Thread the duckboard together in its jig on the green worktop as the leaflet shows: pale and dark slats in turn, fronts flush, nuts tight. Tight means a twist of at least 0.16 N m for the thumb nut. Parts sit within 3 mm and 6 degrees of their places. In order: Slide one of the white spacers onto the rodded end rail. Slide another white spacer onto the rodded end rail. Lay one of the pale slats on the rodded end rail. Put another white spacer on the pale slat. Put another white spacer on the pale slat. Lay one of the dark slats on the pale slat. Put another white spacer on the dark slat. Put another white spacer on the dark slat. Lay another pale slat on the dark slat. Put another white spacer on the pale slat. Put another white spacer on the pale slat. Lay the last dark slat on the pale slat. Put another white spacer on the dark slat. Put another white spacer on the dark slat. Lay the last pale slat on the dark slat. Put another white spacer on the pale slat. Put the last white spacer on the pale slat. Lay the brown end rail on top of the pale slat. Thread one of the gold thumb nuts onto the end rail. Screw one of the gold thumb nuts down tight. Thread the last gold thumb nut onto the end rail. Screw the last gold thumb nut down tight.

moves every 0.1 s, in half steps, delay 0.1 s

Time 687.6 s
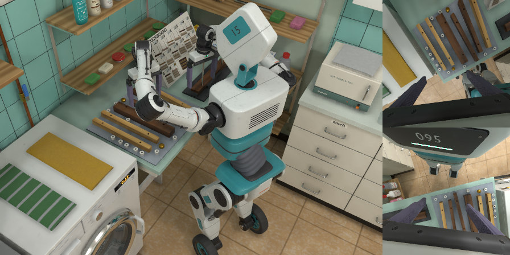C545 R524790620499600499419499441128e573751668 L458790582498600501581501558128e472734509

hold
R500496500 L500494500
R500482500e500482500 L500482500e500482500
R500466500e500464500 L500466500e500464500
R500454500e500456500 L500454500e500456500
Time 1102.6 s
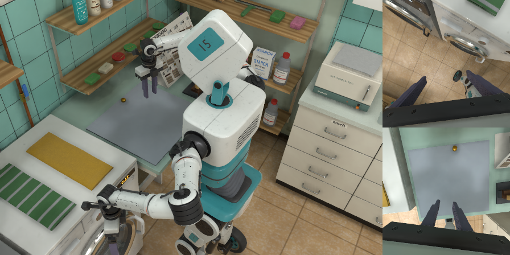C545 R463807611501600501573499568040e536735634 L446831430499600498492502600128e507730402

B448500499
R498500501 B457500499
B469500499
B483500499
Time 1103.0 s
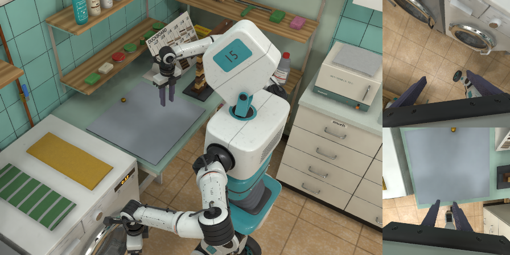C545 R483806598501600501573499568040e556735620 L465831417498600498493502600128e526730388

B496500498
B504500490
B507500478
B508500465
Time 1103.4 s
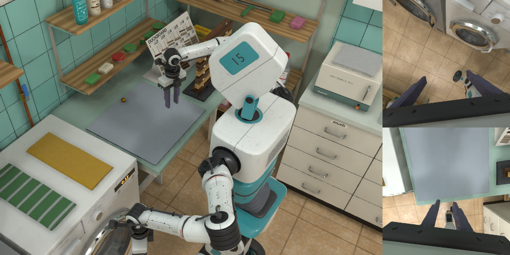C545 R487806597501600501574499567040e560735618 L467831416498600498494502600128e528730387

R503500501 B510500455
L499500503 B512499445
L497500504 B514499437
R501500502 B516499431
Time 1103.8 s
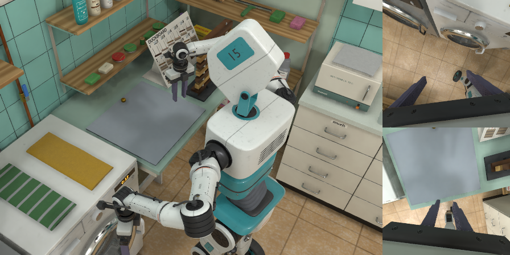C545 R497806610501600501582499557040e573735622 L453831434498600499507502600128e509730397

R501500502 B517499427
B517499425
B517499424
R502500499 L500500500 B517499426
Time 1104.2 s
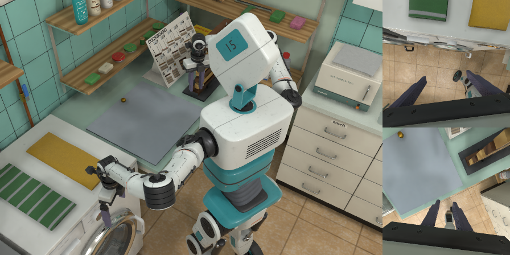C545 R518807630501600500593499537040e594735624 L436831468498600499529502596128e482730418

B516499431
B514499437
B513499445
B511499454
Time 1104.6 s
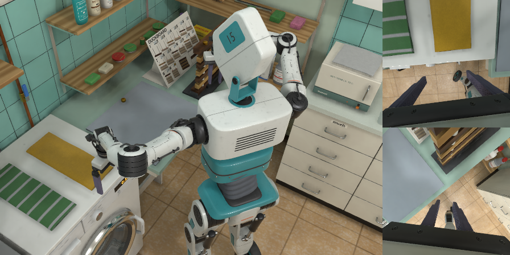C545 R542807643501600500599499516040e615735621 L427831503498600499549502587128e462730445

L501500497 B508499465
R497500499 B505500477
B502500489
L499500498 B502500501
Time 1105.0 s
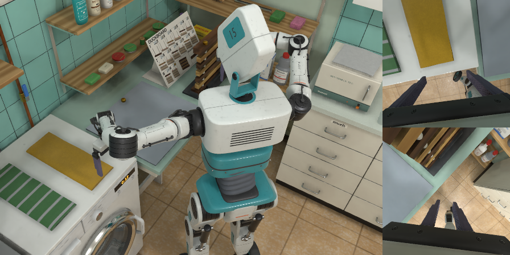C545 R555807649501600500600499505040e626735619 L426831521498600499559502581128e454730460

L499500498 B504500512
R498500501 B507500522
B510501531
L499500498 B513501540
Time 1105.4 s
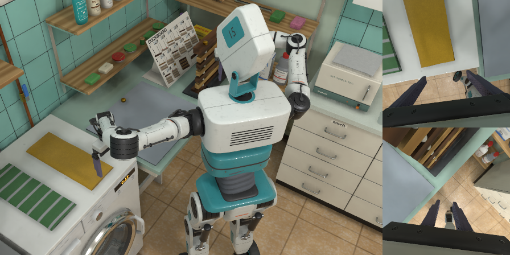C545 R551807650501600500600499508040e622735622 L426831518498600499556502583128e455730458

R497500499 B516501549
B519501557
R498500501 B521501564
L500502500 B523501570
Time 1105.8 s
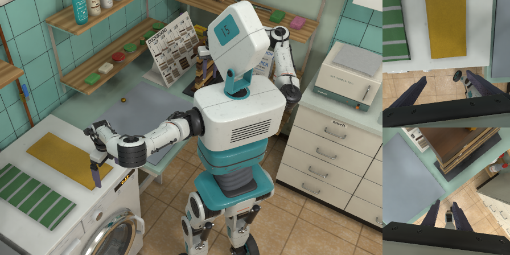C545 R533807653501600500598499520040e604735636 L425831507498600499546502589128e463730450

B524501574
B525502577
B525502578
L499500498 B525502578
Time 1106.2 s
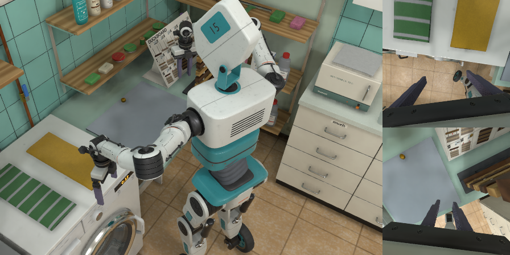C545 R496807652501600500590499544040e572735653 L427831484498600499522502597128e478730439

B525502577
B524502576
B523501572
B522501566
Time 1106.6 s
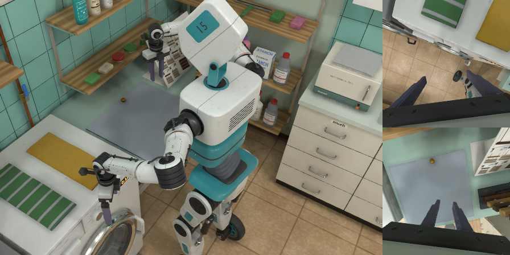C545 R462807643501600501577499564040e536735662 L435831464498600498498502600128e495730432

B520501560
B517501553
L500500500 B514501545
B511501536
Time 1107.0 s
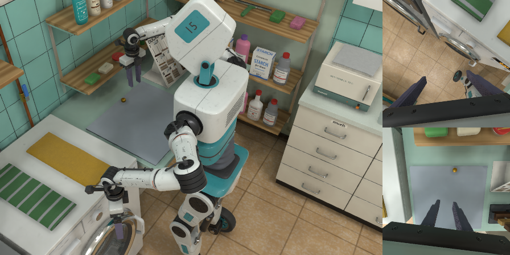C545 R437807631501600501563499577040e507735663 L444831449499600498480502598128e509730429

L499500503 B508500527
R501500502 B505500516
R502500503 B502500506
L500500500
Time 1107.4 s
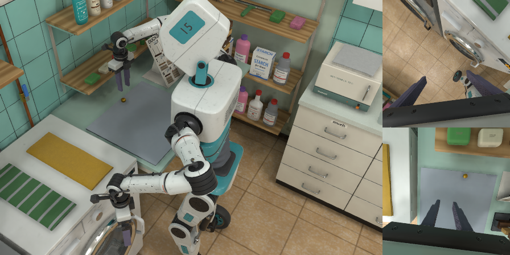C545 R427807623501600501557499582040e493735661 L450831444499600498471502596128e516730429

hold
hold
hold
R498514513500498500500e502516503 Le506512503
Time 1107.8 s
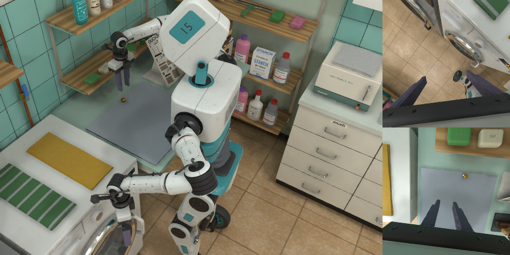C545 R427807624501600501557499583040e493735661 L450831443499600498471502596128e515730429

R495528528500494500500
R493544545500490500500
R489554554500488500500
R487562560500488500500
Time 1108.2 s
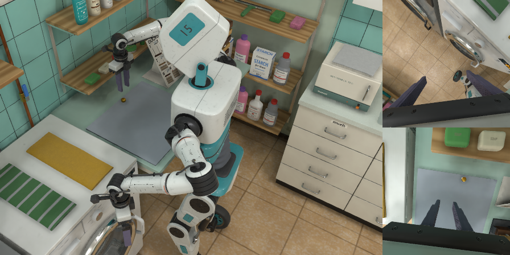C545 R426812629500600501553499585040e494740663 L450831443499600498471502596128e516731429

R484560562500488500500
R484560562500488500500
R484560562501488502500
R485560563501488502500
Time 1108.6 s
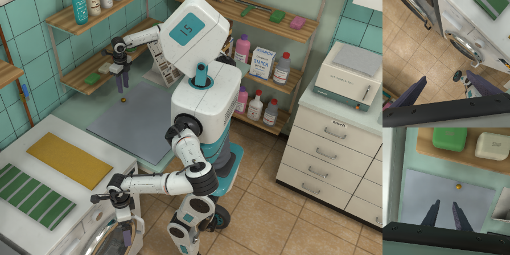C545 R422827644501600500544499590040e494748666 L450831443499600498471502596128e516731429

R484560562501488502500
R484564554501490502500
R482566546501490502500
R484566534501492502500
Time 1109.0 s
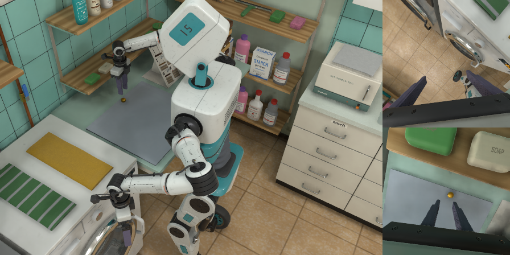C545 R419841657501600501536499593040e494757667 L450831443499600498471502596128e516731429

R488562520501496502500
R494546510
R498526505500498500500
R499512503
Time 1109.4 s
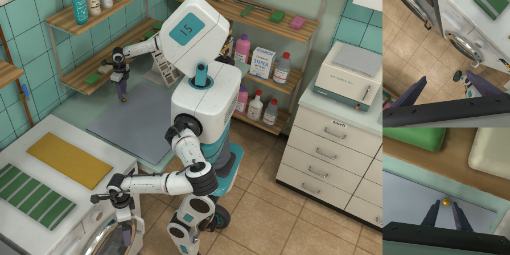C545 R417852661500600501533499594040e491765665 L450831443499600498471502596128e516731429

hold
hold
hold
R503504498503502501500
R508512498
